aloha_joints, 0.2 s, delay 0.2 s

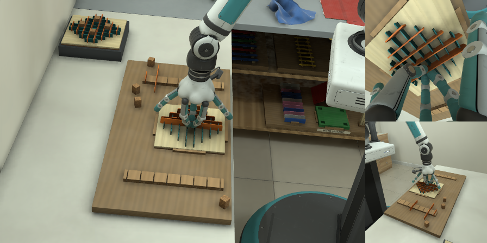R joints -24 38 114 4 26 -80, 505 203 63, 3 4 -100, -18 98 4, 2, tips 0 -8 146, 106 -34 135, 6 7 147, -7 7 147, -100 -33 139. Torso joints 710. Camera 292 1443 1068, 15 -77 -63, -97 -25 7
[-0.413, 0.661, 1.983, 0.064, 0.448, -1.400, 0.01, 0.000, -0.008, 0.146, 0.106, -0.034, 0.135, 0.006, 0.007, 0.147, -0.007, 0.007, 0.147, -0.100, -0.033, 0.139, 0.710]

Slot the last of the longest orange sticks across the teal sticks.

[-0.413, 0.660, 1.983, 0.064, 0.448, -1.400, 0.02, 0.000, -0.009, 0.146, 0.106, -0.034, 0.136, 0.006, 0.008, 0.148, -0.007, 0.008, 0.147, -0.100, -0.033, 0.139, 0.710]
